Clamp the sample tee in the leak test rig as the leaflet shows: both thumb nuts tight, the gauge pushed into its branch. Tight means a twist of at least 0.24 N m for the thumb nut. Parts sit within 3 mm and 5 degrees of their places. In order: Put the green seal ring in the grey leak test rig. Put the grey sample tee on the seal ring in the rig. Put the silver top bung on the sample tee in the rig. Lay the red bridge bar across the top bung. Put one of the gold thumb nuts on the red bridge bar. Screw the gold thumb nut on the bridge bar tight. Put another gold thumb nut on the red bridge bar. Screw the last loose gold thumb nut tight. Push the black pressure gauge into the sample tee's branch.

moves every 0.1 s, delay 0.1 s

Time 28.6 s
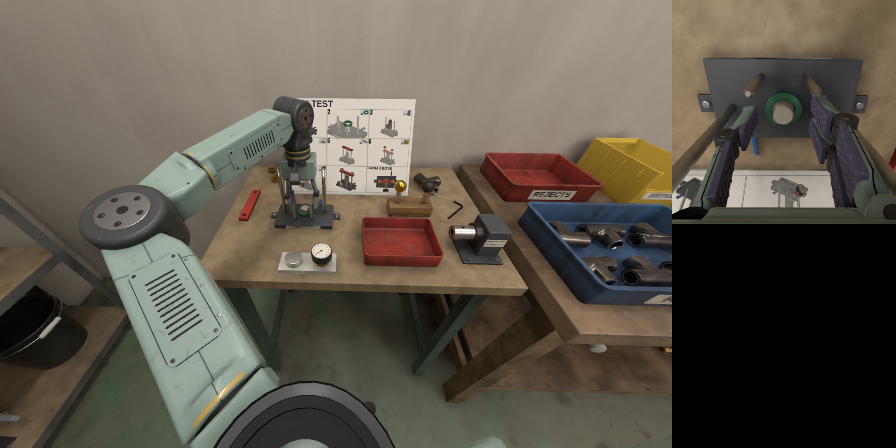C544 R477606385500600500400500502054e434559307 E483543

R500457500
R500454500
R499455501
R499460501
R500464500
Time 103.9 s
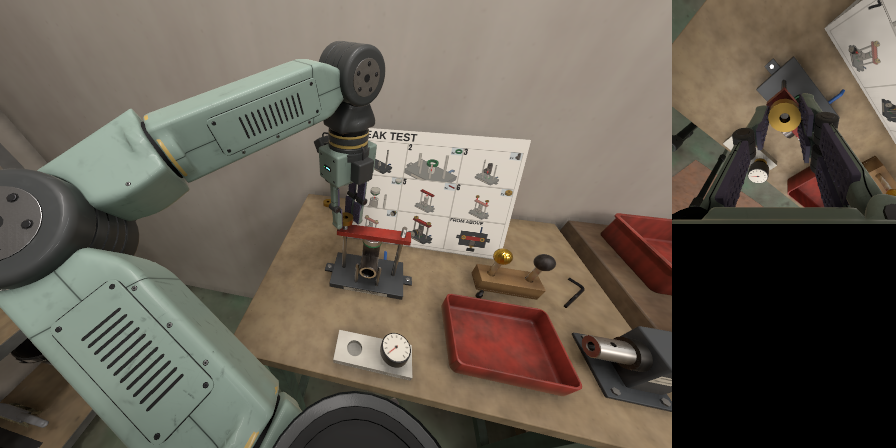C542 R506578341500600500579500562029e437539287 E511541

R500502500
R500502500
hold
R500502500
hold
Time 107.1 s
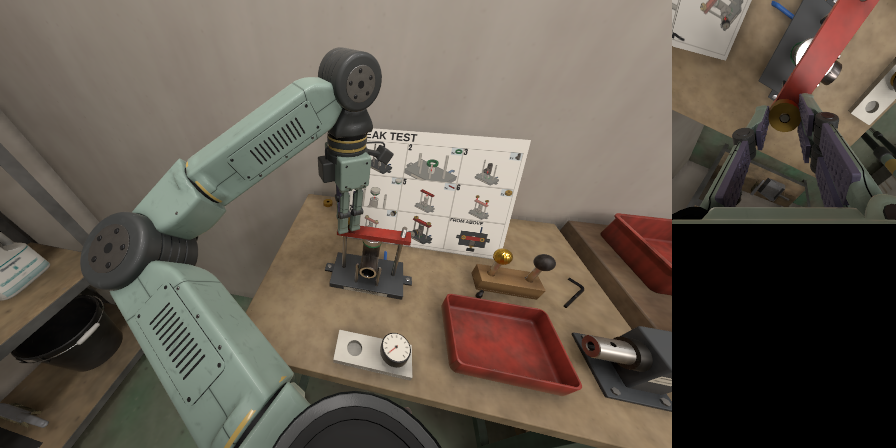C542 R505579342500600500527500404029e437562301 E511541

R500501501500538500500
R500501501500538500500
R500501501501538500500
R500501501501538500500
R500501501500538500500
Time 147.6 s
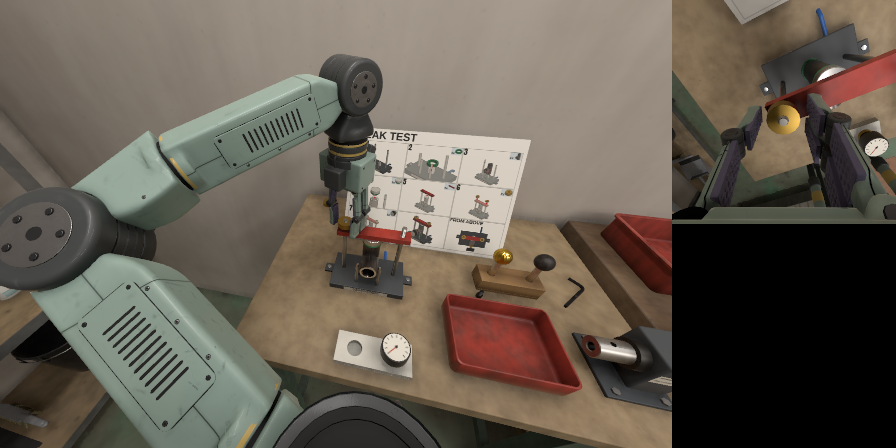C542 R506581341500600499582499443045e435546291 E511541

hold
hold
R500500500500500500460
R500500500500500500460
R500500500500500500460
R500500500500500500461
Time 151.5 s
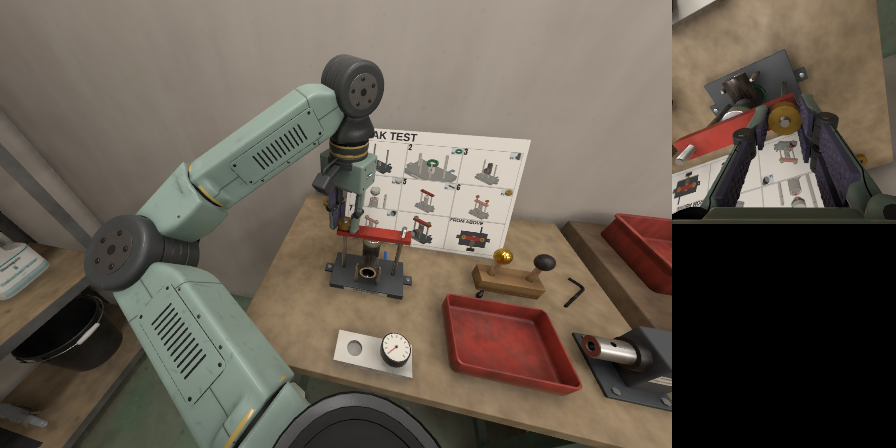C542 R506581341500600501418499558029e437563302 E511541

R500500500500500500516
hold
hold
hold
hold
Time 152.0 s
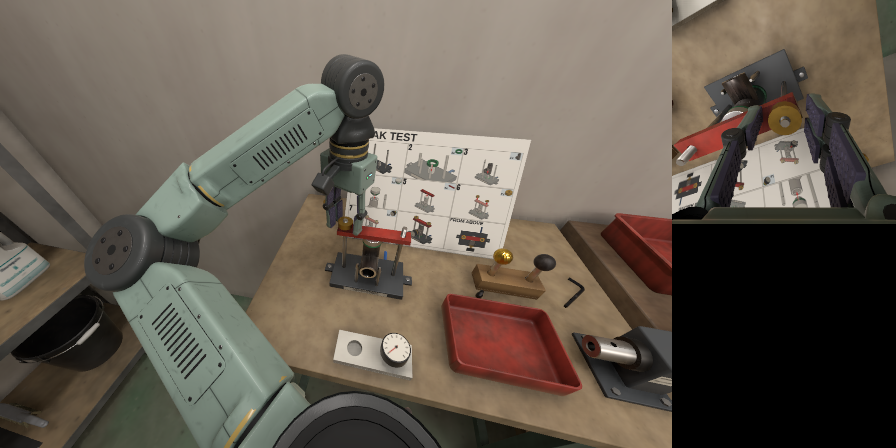C542 R506581341500600501418499558045e437563302 E511541

hold
R500500500500493500500
R500500500500470500500
R499500500500449500500
R499499500500440500500
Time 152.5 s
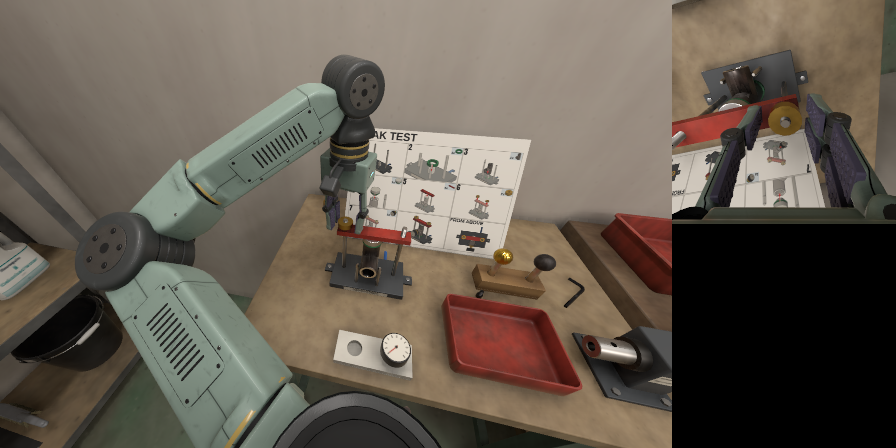C542 R506581341499600501402499522045e436559299 E511541

R500500500500439499500
R500500500500439499500
R499500500500439500500
R499499500500438500500
R500500500500500500500
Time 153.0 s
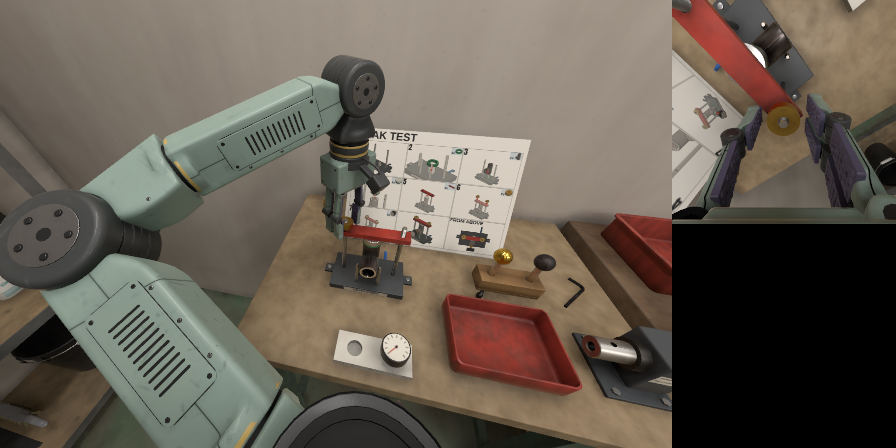C542 R505581341499600500430499429045e435548292 E511541

hold
hold
hold
hold
hold
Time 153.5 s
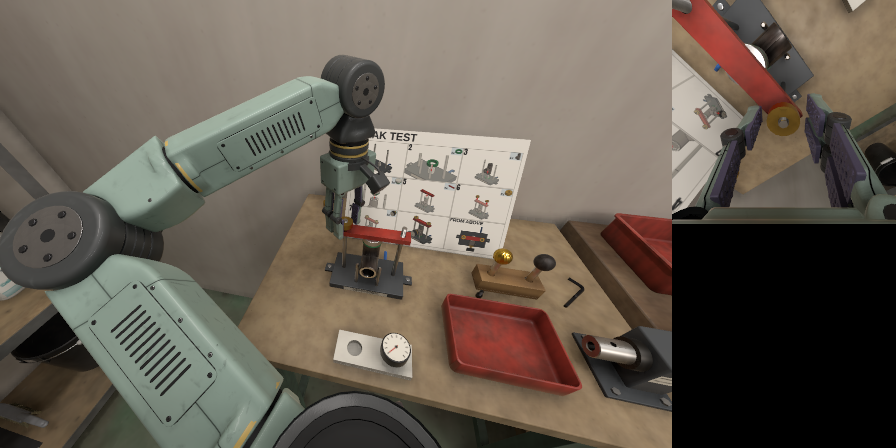C542 R506581341499600500422499437045e435549293 E511541

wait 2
Re500506504
Re500515510
Re501522514
Re502518512
hold
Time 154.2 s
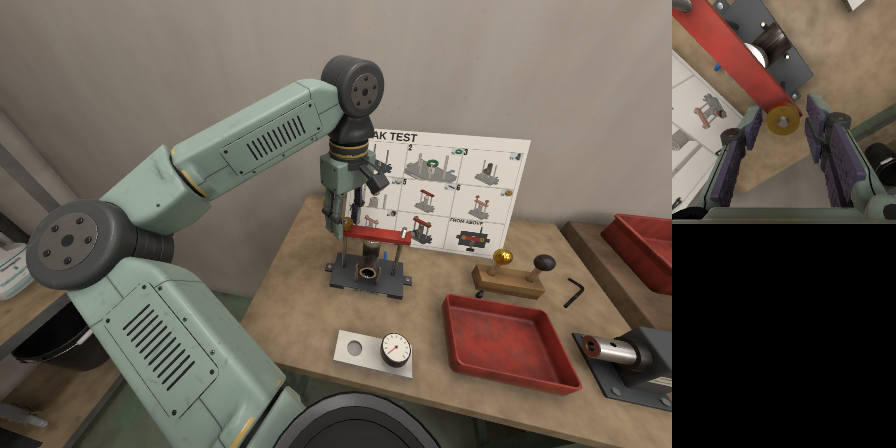C542 R506581341499600500422499437045e436556297 E511541

hold
hold
R500500500500488500500
R500500500500466500500
R500500500500450500500
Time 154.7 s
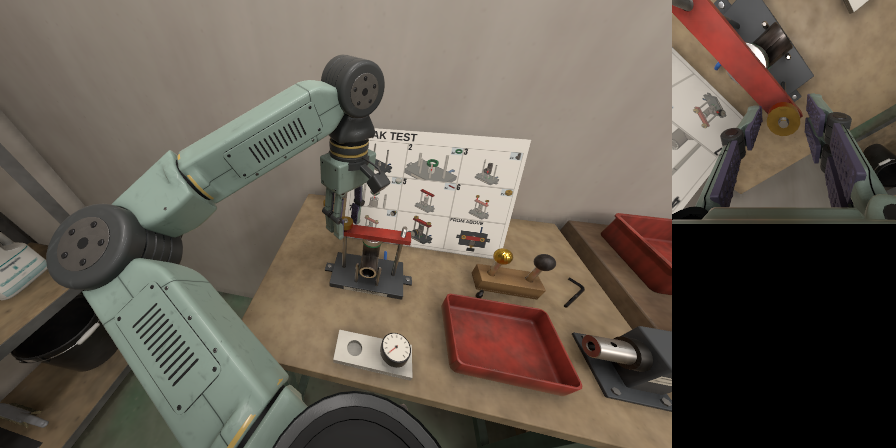C542 R506581341499600500426499433045e436555297 E511541

R500500500500445500500
R500500500500444499500
R500499500500443499500
R500500500500500500500
hold
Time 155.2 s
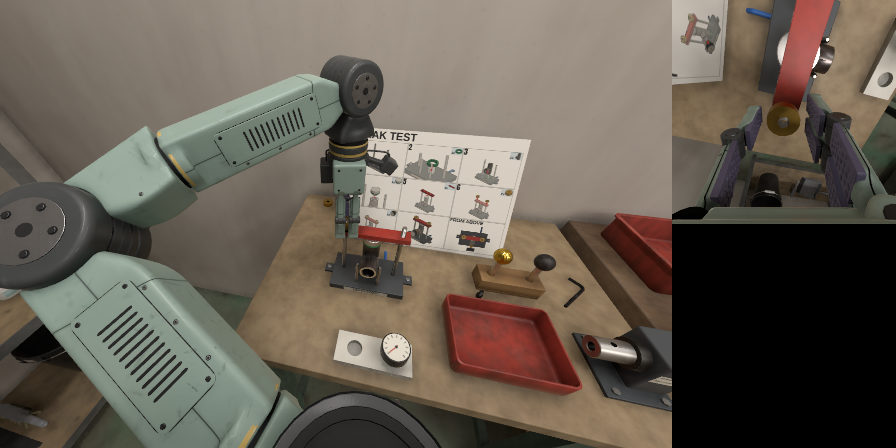C542 R506581341500600499514499401045e436543289 E511541

hold
hold
hold
hold
hold
hold
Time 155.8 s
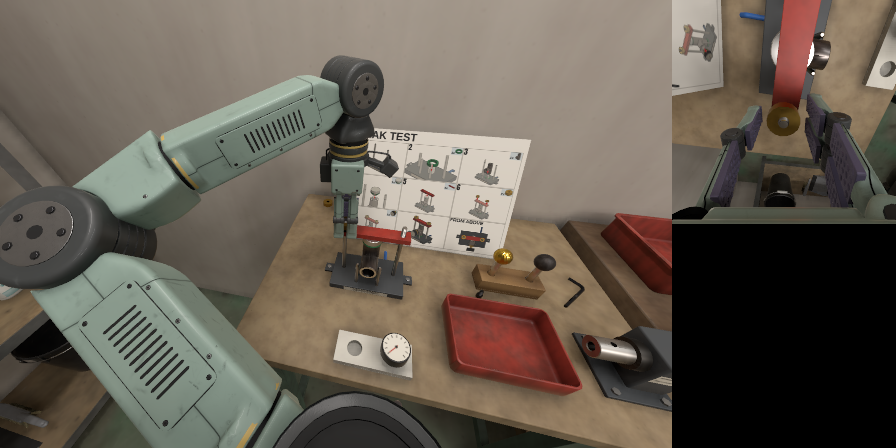C542 R506582341500600499494499400045e436546291 E511541

hold
Re499513508
Re499526516
Re501533521
Re503531520
Re503524515
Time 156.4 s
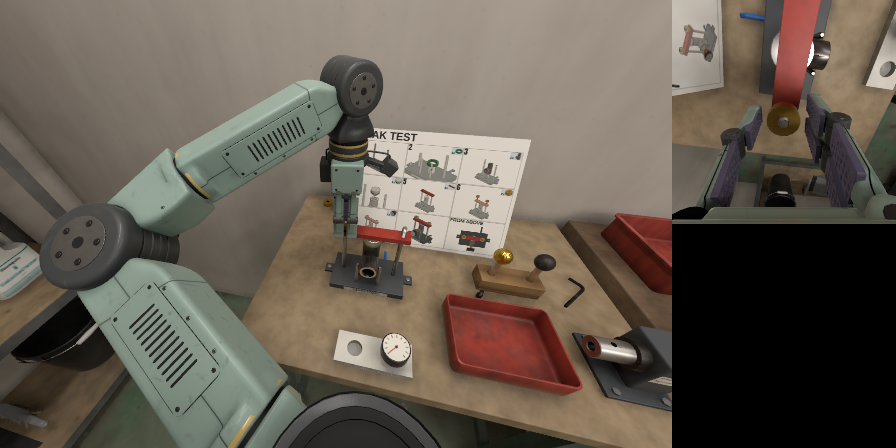C542 R506581341500600499494499400045e435555297 E511541

hold
hold
hold
R500500500500495500500
R500500500500475500500
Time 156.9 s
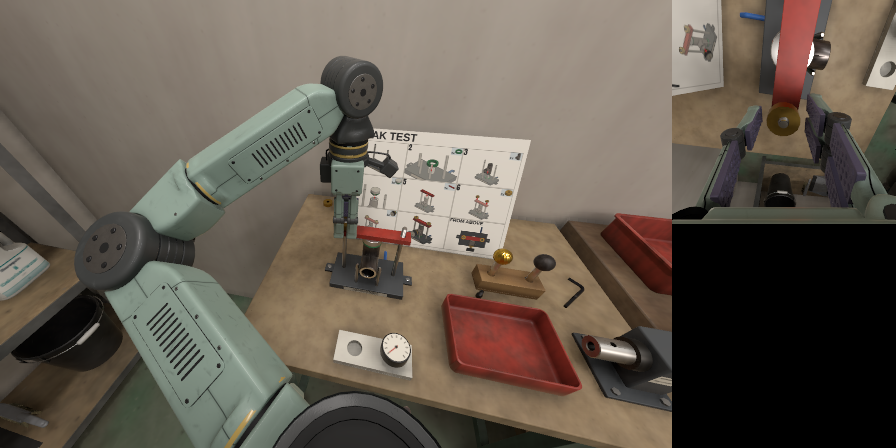C542 R506582341500600499495499400045e436561301 E511541

R500500500500456500500
R500500500500447500500
R500500501500444499500
R500500501500512500500
R500500500
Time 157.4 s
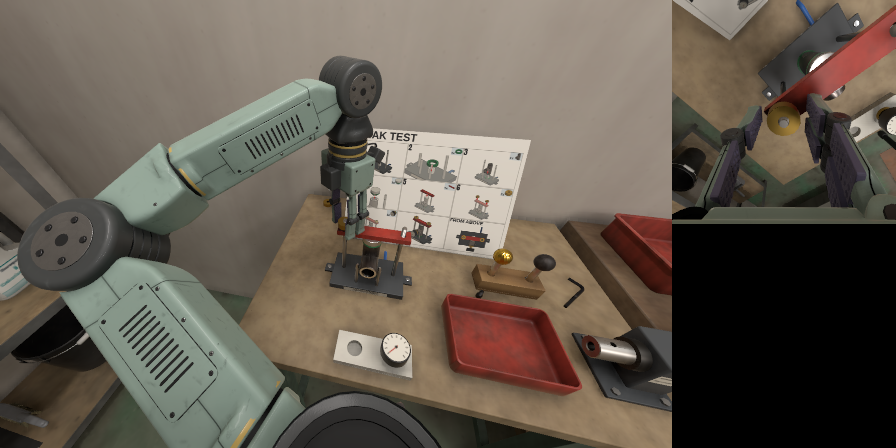C542 R505582341500600499564499423045e435552295 E511541

hold
hold
hold
R500501500500502500523
R500500500500504500500e499496497
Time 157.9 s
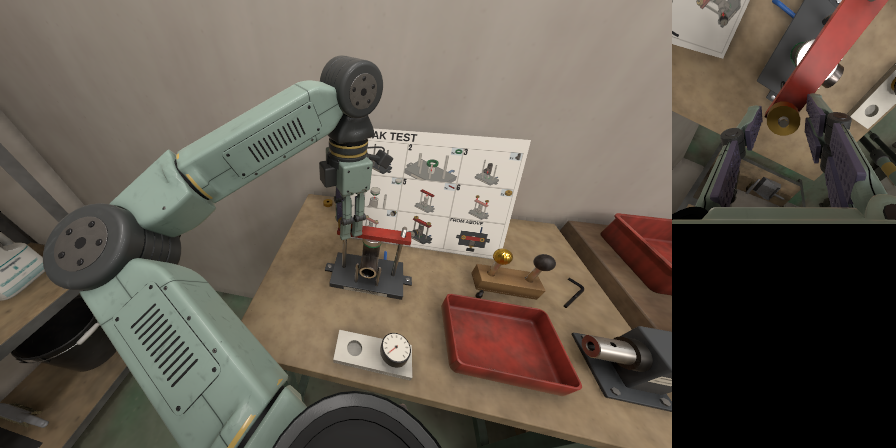C542 R506582341500600499536499407046e435556297 E511541

R500500500500504500500e499493495
R500500500500504500500e500493496
R500500500500504500500e500495497
R500500500500504500500e500495497
R500500500500504500500e500495497
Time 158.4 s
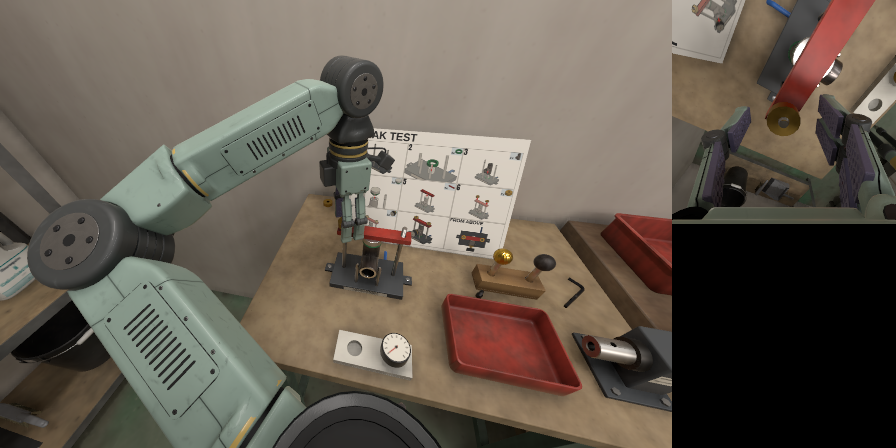C542 R506582341500600499530499405068e435553295 E511541

R500500500500504500500e500495497
R500500500500504500500e500495497
R500500500500503500500
hold
hold
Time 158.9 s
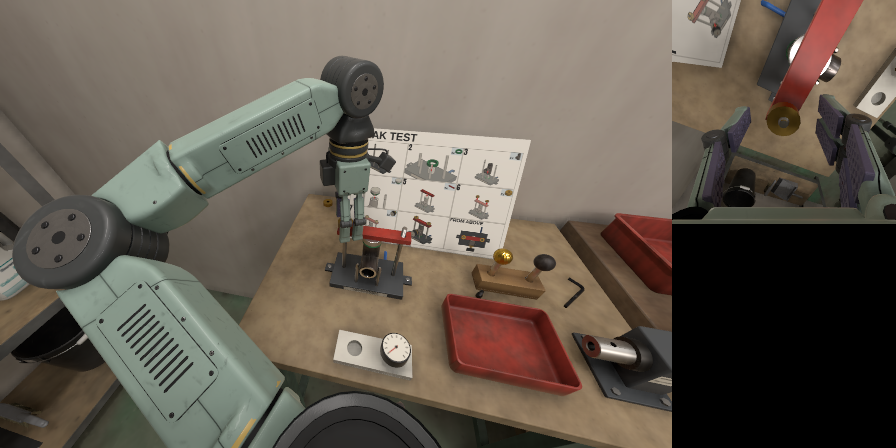C542 R506582341500600499524499403068e435551294 E511541

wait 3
R500500500500491500500
R500500500500473500500
R500500500500458500500
R499500500500452500500
R500500500500500500500
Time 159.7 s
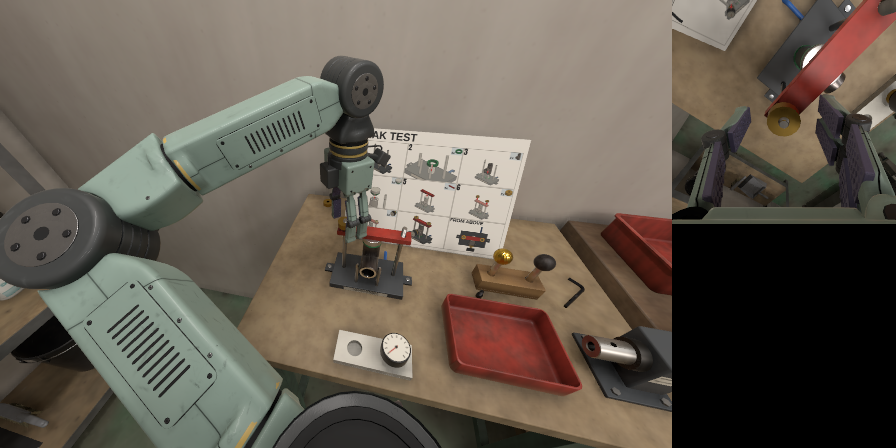C542 R506582341500600499556499417068e435546291 E511541

hold
hold
hold
hold
hold
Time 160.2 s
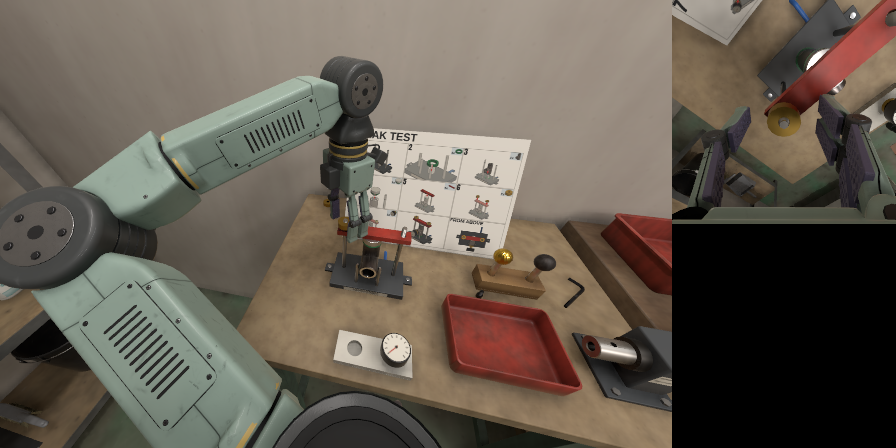C542 R506582341500600499556499417068e435546291 E511541

hold
hold
Re500507505
Re499519512
Re500528518
Re502530519
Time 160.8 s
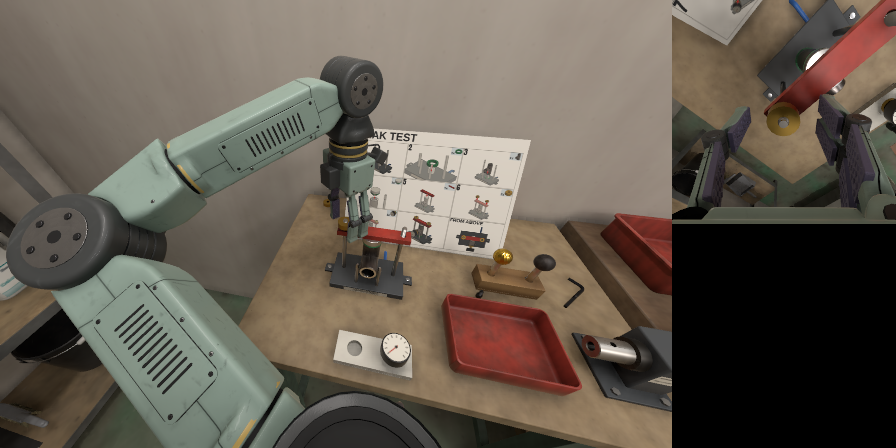C542 R506582341500600499556499417068e435553295 E511541

Re504530519
Re504520513
hold
hold
hold
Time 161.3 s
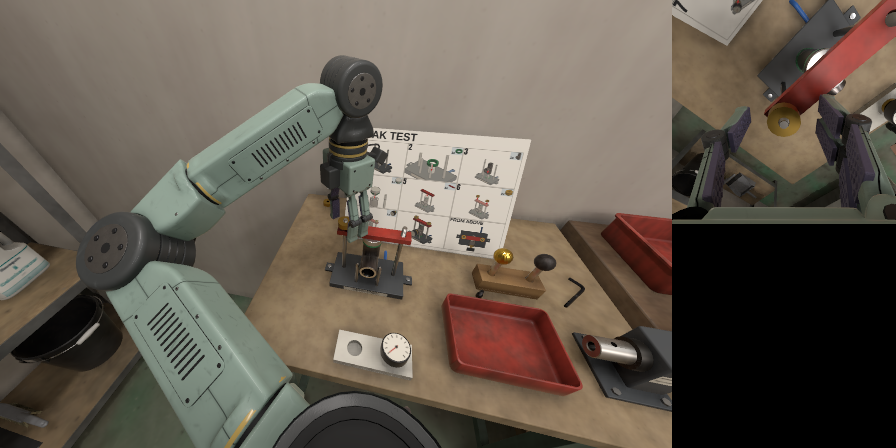C542 R506582341500600499556499417068e436561301 E511541

R500500500500489500500
R500500500500470500500
R500500500500467500500
R500500500500482500500
hold
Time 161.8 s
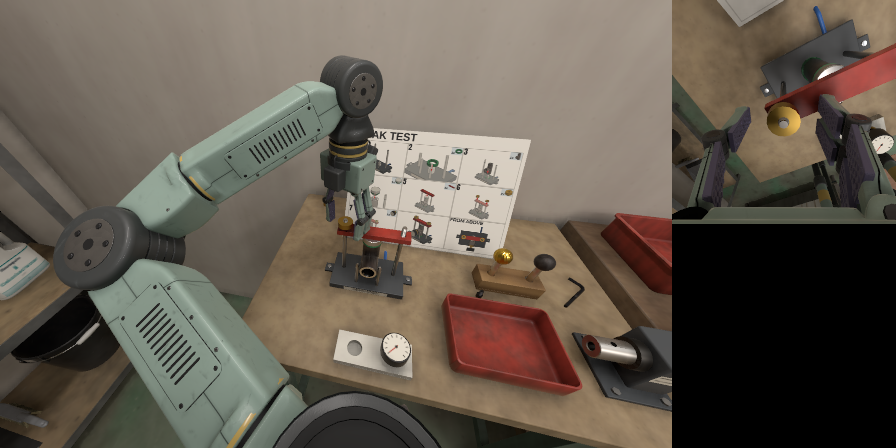C542 R506582341500600499581499441068e436557298 E511541

R499500499
hold
R500500500
hold
hold
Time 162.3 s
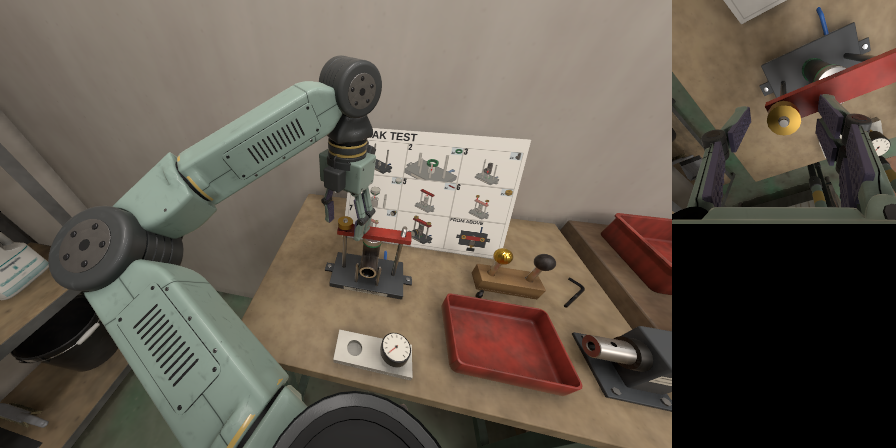C542 R506582341500600499581499442068e435557298 E511541

hold
R500500500500500500460
R500500500500500500460
R500500500500500500460
R500500500500500500460
R500500500500500500460
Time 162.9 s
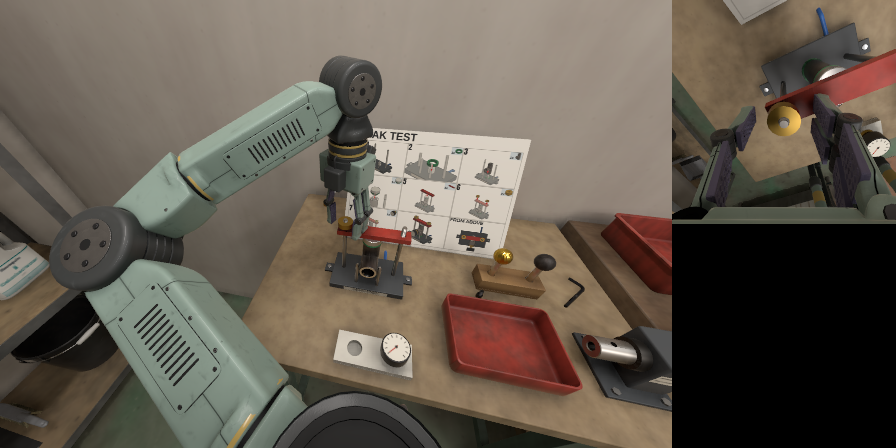C542 R506582341500600499581499442054e435557298 E511541

R500501500500500500460
R500501500500500500463
hold
hold
R500500500
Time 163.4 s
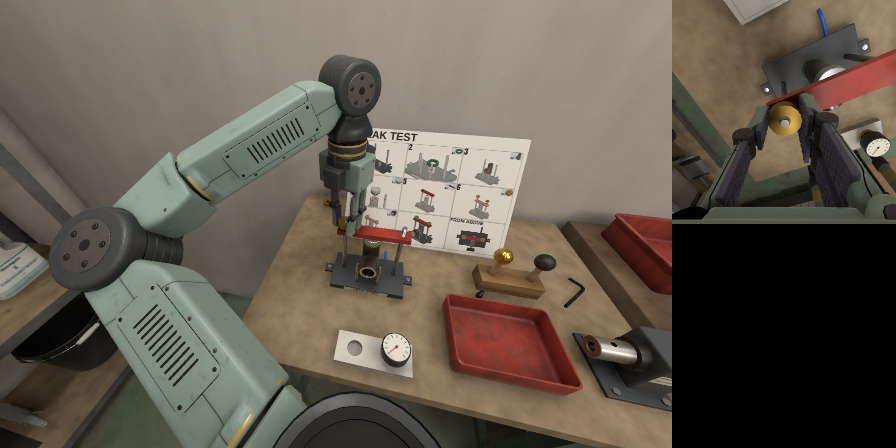C542 R505581341501600499581499442029e435557298 E511541

hold
hold
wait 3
R500500500500508500500
R500500500500523500500
R501500500500535500500
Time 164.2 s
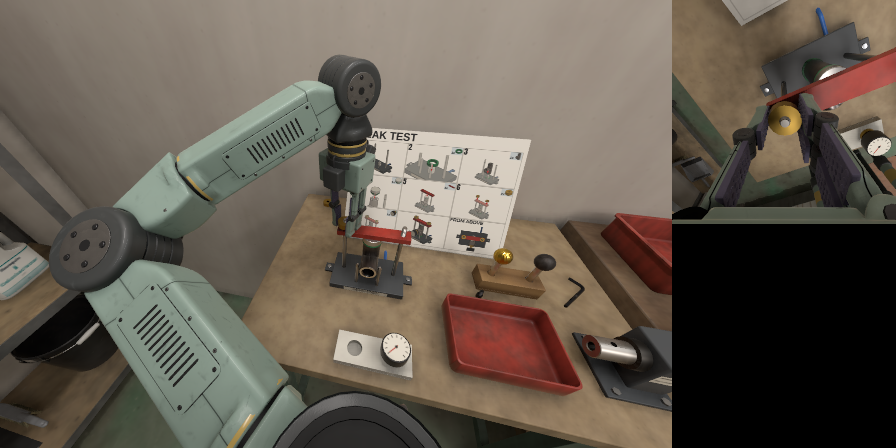C542 R505581341501600499579499438029e435557298 E511541

R501500500500539501500
R500500500500493500500
hold
hold
hold
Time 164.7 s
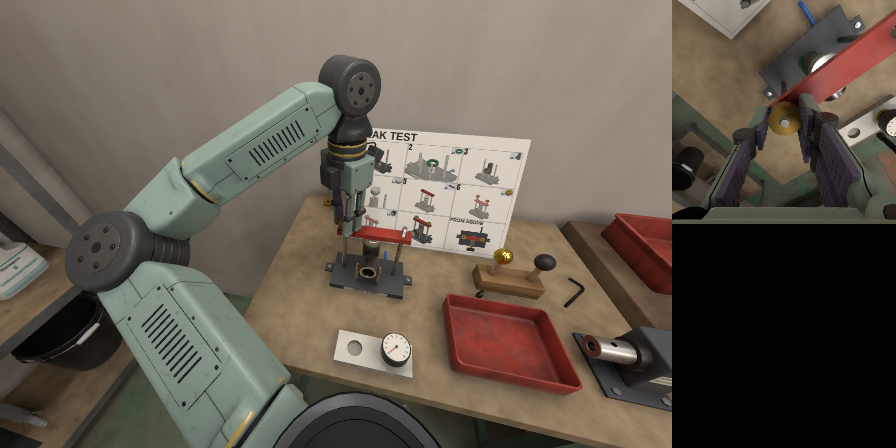C542 R505581342501600499565499424029e436560299 E511541

hold
R500500500500500500539
hold
hold
hold
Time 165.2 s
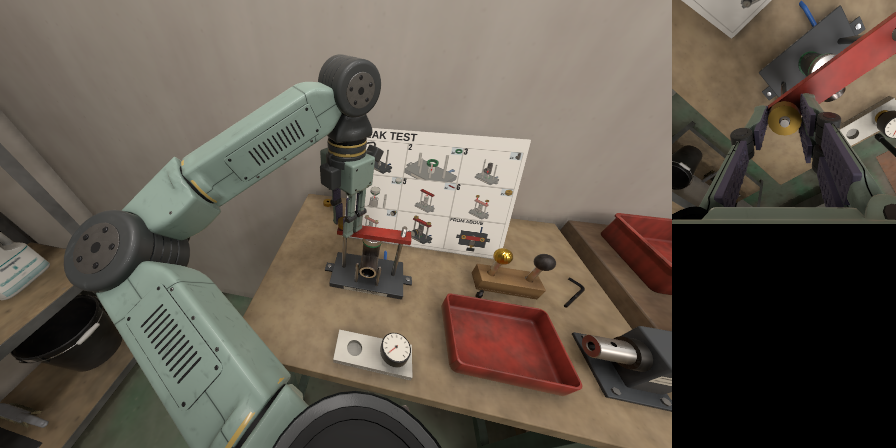C542 R505581341501600499565499424036e436559299 E511541

hold
hold
hold
hold
hold
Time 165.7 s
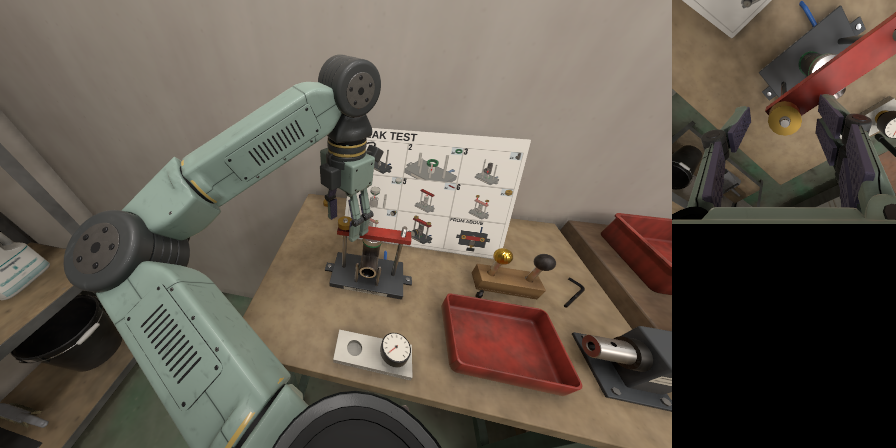C542 R505581342501600499565499424068e436559299 E511541

hold
R500500500500499500500
R500500500500498500500
hold
R501500499
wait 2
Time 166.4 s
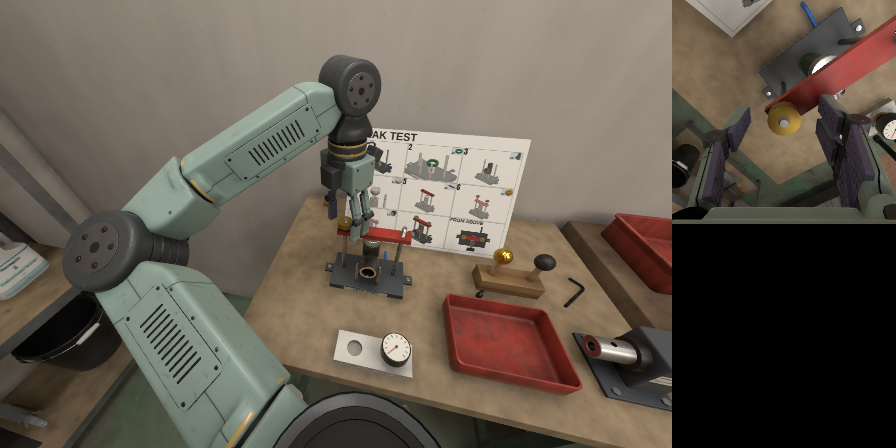C542 R506581341501600499567499425068e436559299 E511541

hold
R500500501500500500460
R500500500500500500460
R500500500500500500460
R500500500500500500460
R500500500500500500460
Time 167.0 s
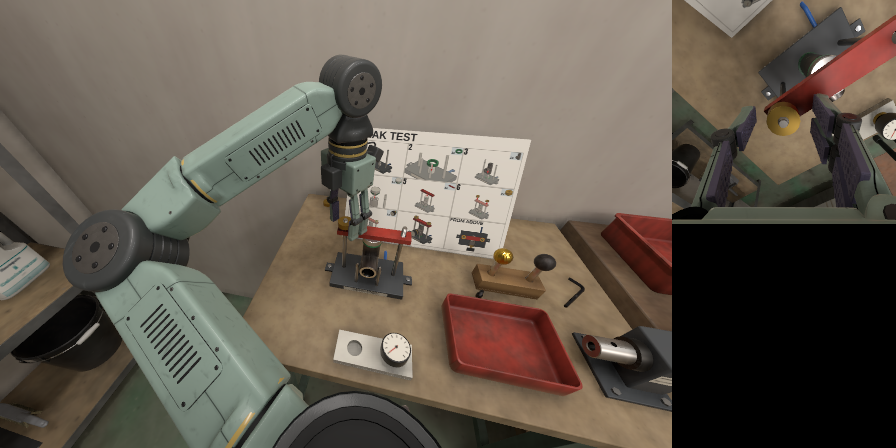C542 R506581341501600499567499425053e436559299 E511541

R500500500500500500460
R500500500500500500460
R500500500
hold
hold
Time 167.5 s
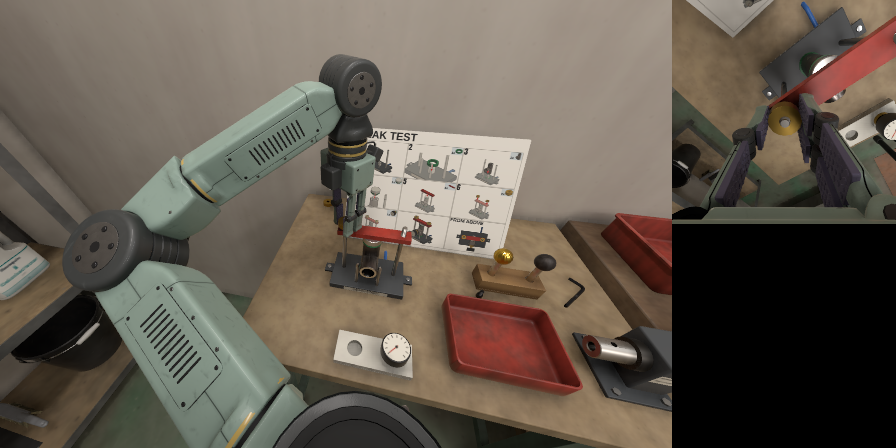C542 R505581342501600500567499426029e436559299 E511541

hold
hold
R500500500
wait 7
R500500500500502500500
R500500500500507500500
R500500500500510500500
R500500500500511500500
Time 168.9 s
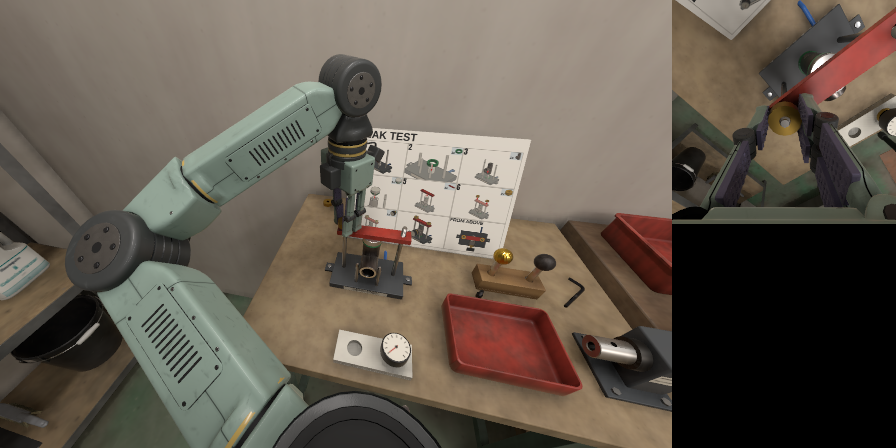C542 R505581342500600500562499421029e436560299 E511541

R500500500500511500500
R500500500500511500500
R500500500500511500500
R500500500500511500500
R500500500500511500500
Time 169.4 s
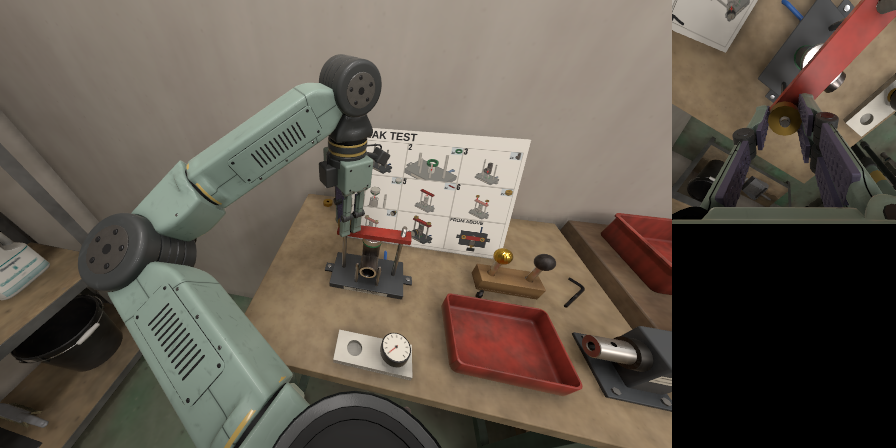C542 R505581342500600499545499411029e436562301 E511541

R500500500500511500500
R500500500500511500500
R500500500500511500500
R500500500500511500500
R500500500500511500500
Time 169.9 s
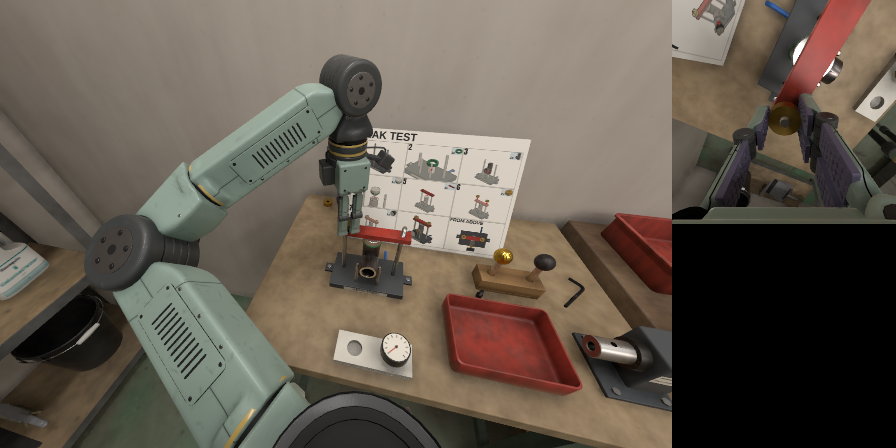C542 R506581342500600499526499403029e437563302 E511541

R500500500500511500500
R500500500500511500500
R500500500500511500500
R500500500500511500500
R500500500500511500500
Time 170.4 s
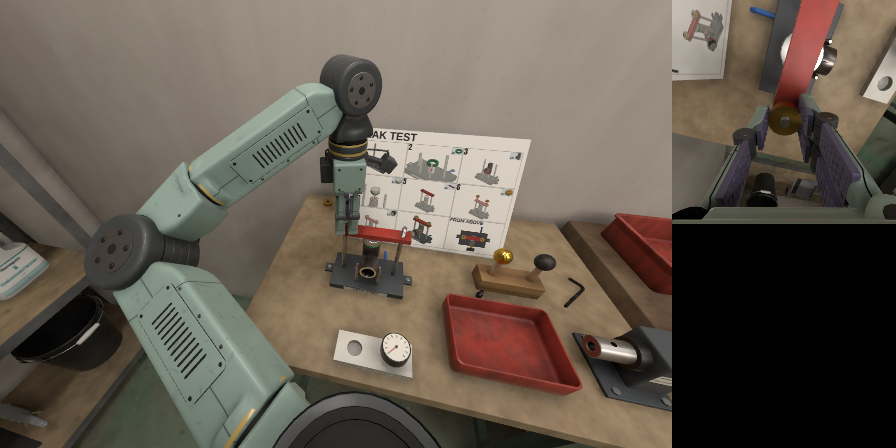C542 R506581342500600499506499400029e437563302 E511541

R500500500500511500500
R500500500500511500500
R500500500500511500500
R500500500500511500500
R500500500500511500500
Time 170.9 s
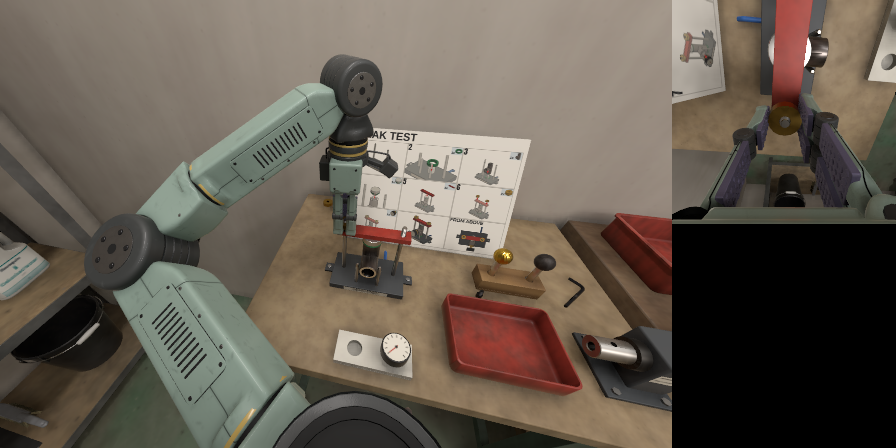C542 R506581342500600499485499401029e437563302 E511541

R500500500500509500500
hold
hold
R500500500500500500539e499493496
Re499493496
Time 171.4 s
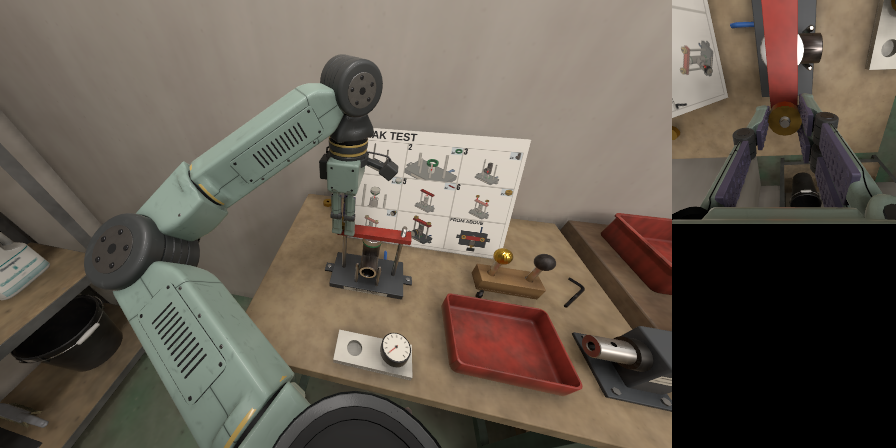C542 R506581342500600499475499403029e437563302 E511541

hold
hold
hold
hold
hold
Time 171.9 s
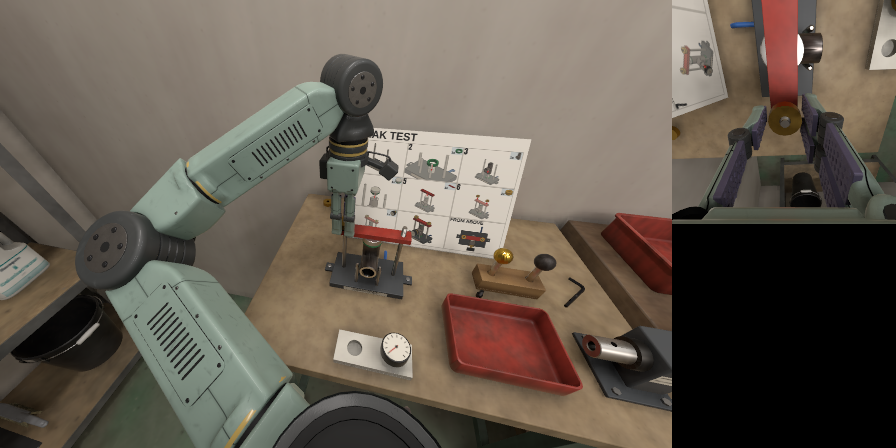C542 R506581342500600499475499403043e437561301 E511541

hold
hold
hold
hold
hold
R500499499501500500472e499495497
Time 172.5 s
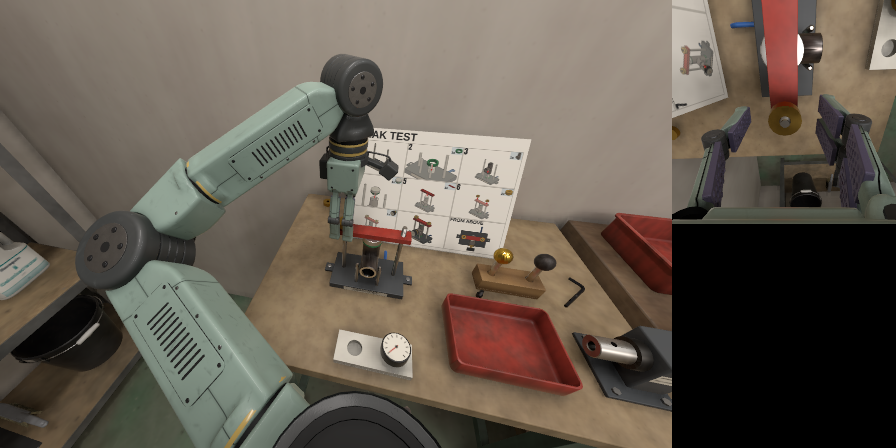C542 R506581342500600499475499403068e437561301 E511541

R500497499501497500500e497486491
R500497499501480500500e496463476
R500499500500462500500e498456472
R499500500500452500500
R499500501500451499500e500482487
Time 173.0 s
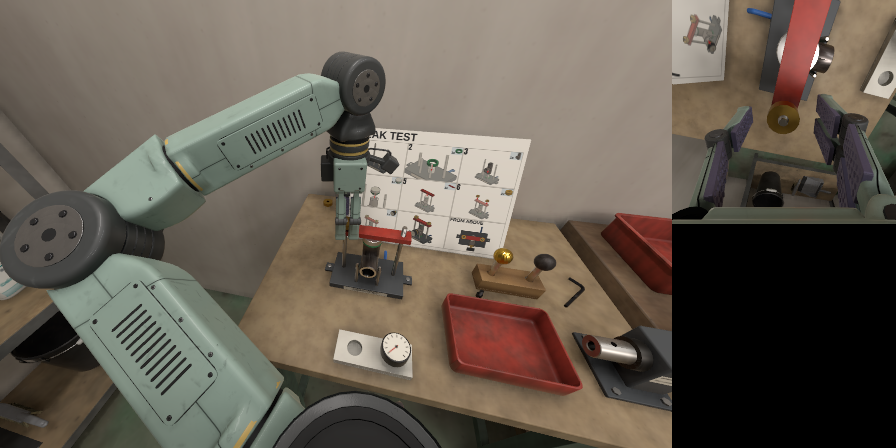C542 R506580341499600500512500401061e436549293 E511541

R500500500501451499500
R500499500501452500500e502485489
R500500499500451500500e502492495
R500500500500451499500e500497497
R500500501500451500500e500500500
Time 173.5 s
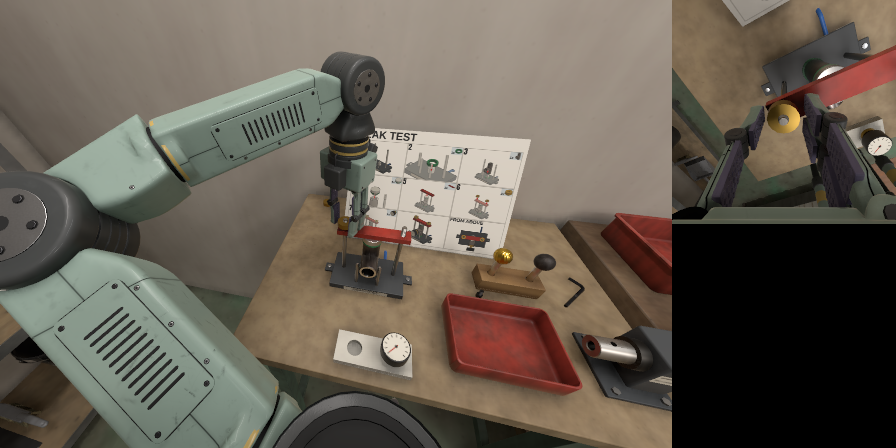C542 R506581341500600500586500448040e436540287 E511541

R500500500500455500500e500499500
R500500500500471500500
hold
hold
hold
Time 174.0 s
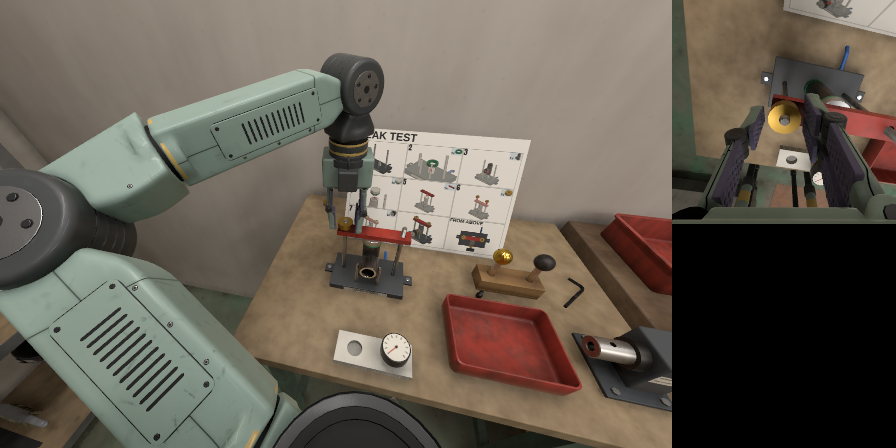C542 R505581341500600500600500498040e436539287 E511541

R500500500500500500460
hold
hold
hold
hold
hold
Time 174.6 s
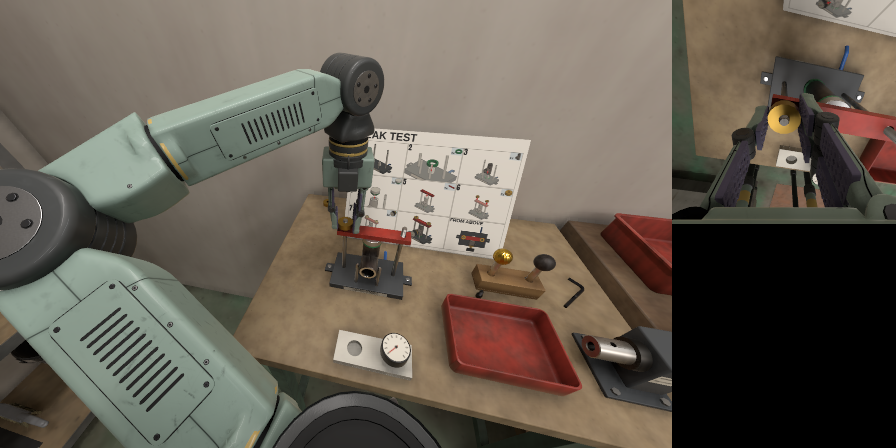C542 R506581341500600500600500498030e436539287 E511541

hold
hold
R500500500500508500500
R500500500500517500500
R500500500500520500500
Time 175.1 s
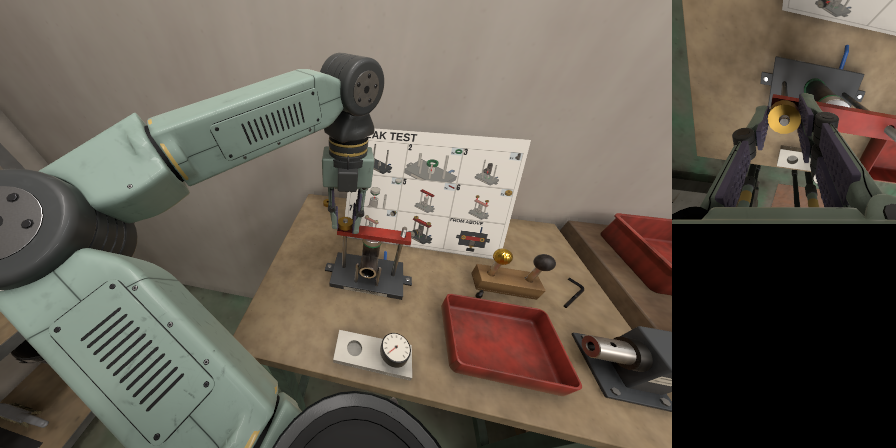C542 R505581341500600500600500494029e436540287 E511541

R500500500500520500500
R500500500500520500500
R500500500500521500500
R500500500500520500500
R500500500500520500500
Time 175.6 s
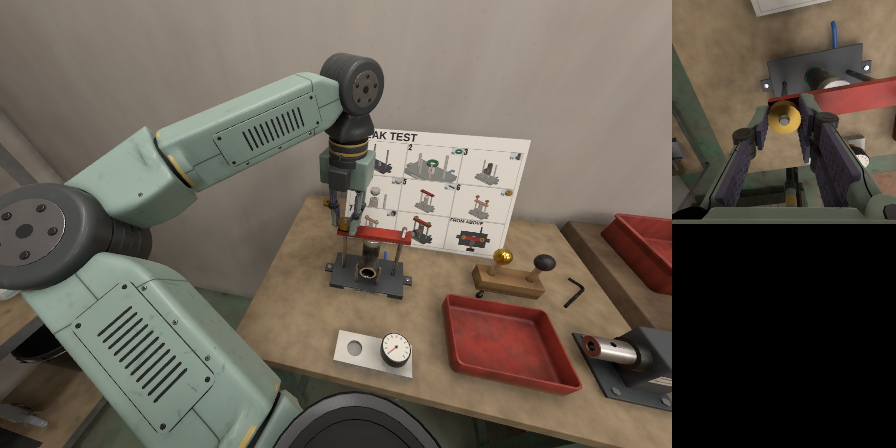C542 R505581341500600500591500458029e435545290 E511541

R500500500500520500500
R500500500500520500500
R500500500500520500500e501499500
R500500500500519500500e501495497
R500500500500519500500
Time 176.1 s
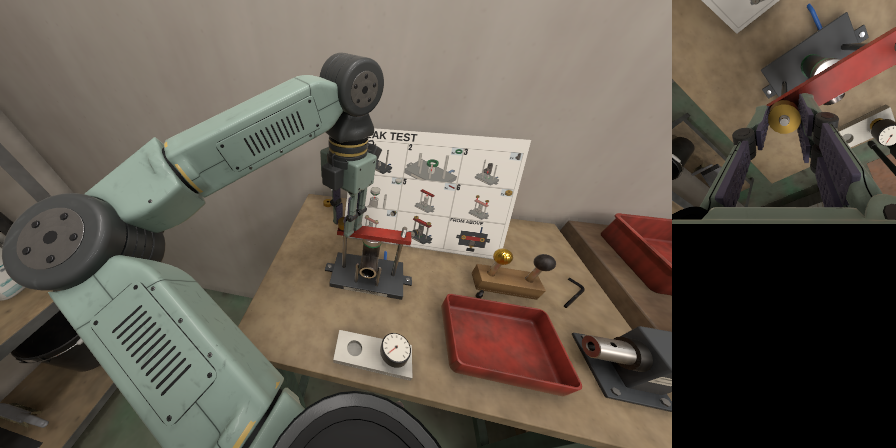C542 R506581341500600500569500428029e435549293 E511541

R501500500500520500500
R501500500500520500500e501503503
R501500500500520500500e501493497
R500500500500520500500
R500500500500520500500
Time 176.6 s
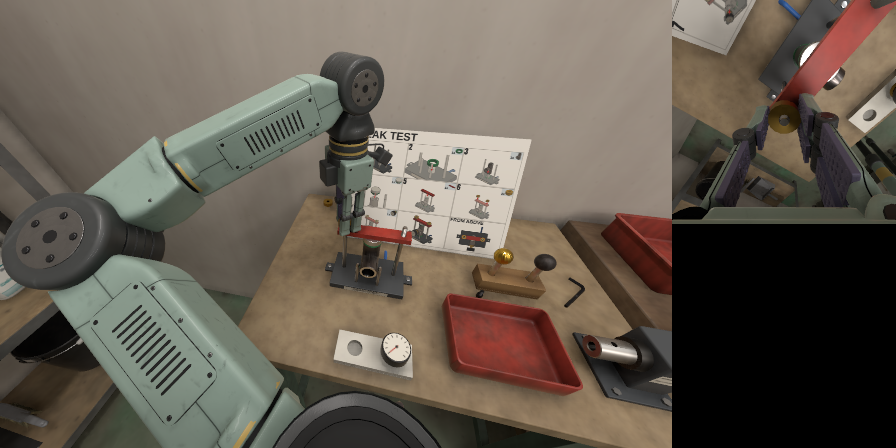C542 R506581341500600500539500408029e435548293 E511541

R501500500500520500500e501502502
R501500500500520500500e501492496
R501500501500520500500
R501500501500520500500
R501500500500520500500
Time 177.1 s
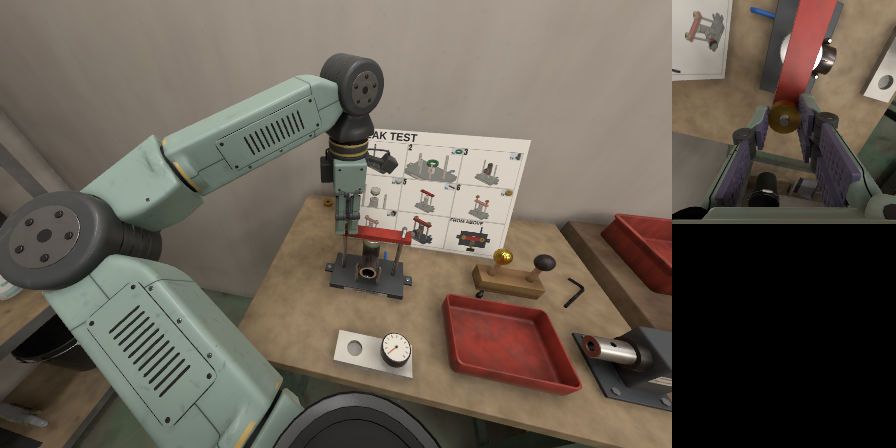C542 R506581342500600500503500400029e435549293 E511541

R501500500500520500500e501497499
R501499500500520500500e501490494
R501499500500519500500
R501499500500520500500
R501500500500520500500e501499501
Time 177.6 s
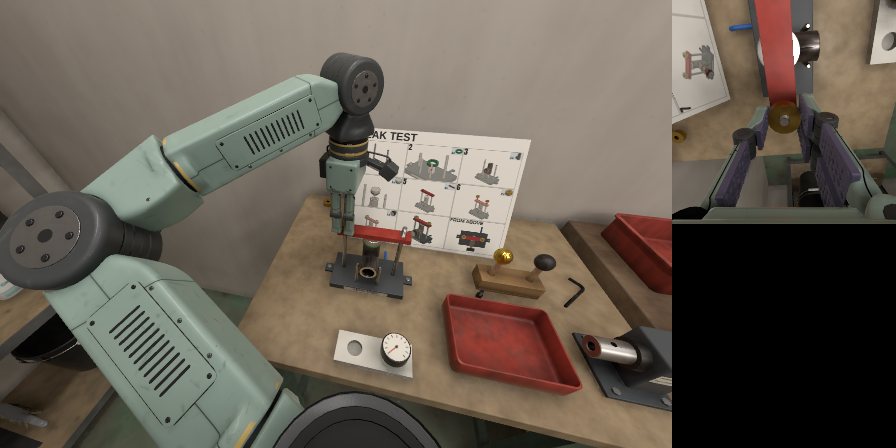C542 R506581342500600500464500407029e435550293 E511541

R501500500500520500500e501492496
R501500500500520500500
R501500500500520500500
R501500500500520500500e501506505
R501500500500520500500e501495498
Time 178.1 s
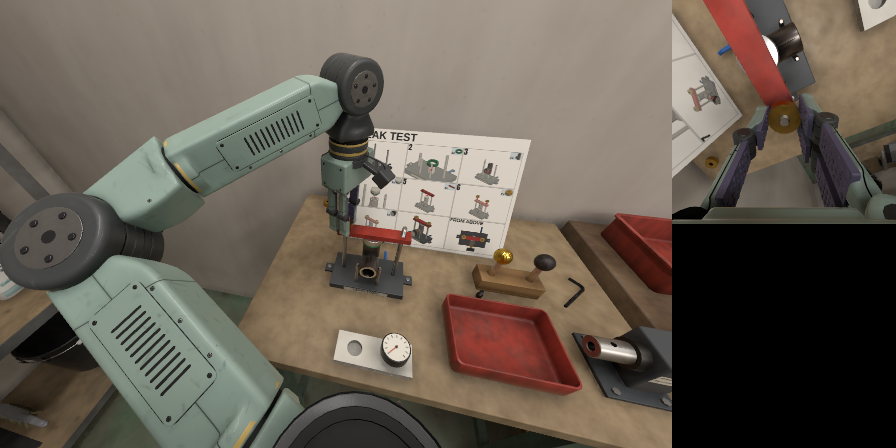C542 R506581342500600500435500424029e435549293 E511541

R501500500500520500500e502492497
R501500500500520500500
R501499500500520500500
R501499500500520501500e501496499
R501499500500520501500e501491496
